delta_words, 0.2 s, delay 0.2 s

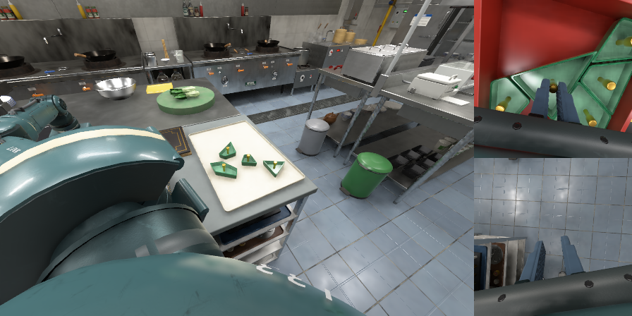R 479 286 41, 32 91 27, 64 0 -77, 25. L -582 427 509, -6 99 13, 91 0 40, 12. Base. Head 50 42. Camera 1305, 0 67 74, 100 0 0

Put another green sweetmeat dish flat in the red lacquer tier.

R right 0 L down 1 tipaway 0 open 15 B500500500
